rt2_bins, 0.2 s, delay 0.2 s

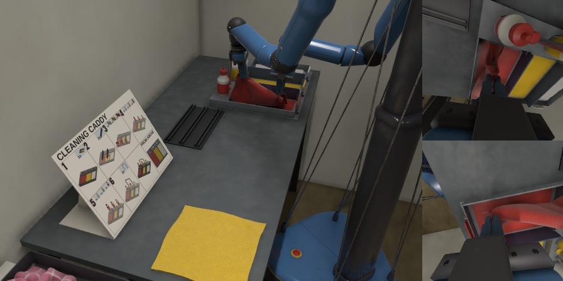R 409 63 927, 5 4 -100, 76 65 7, 5. L 546 159 974, -2 -19 -98, 72 -69 12, 8. Base. Camera -764 1094 1708, 71 -42 -56, -51 -86 0

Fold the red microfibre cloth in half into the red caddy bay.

0 132 122 141 130 127 128 243 134 124 133 128 124 125 233 128 128 128
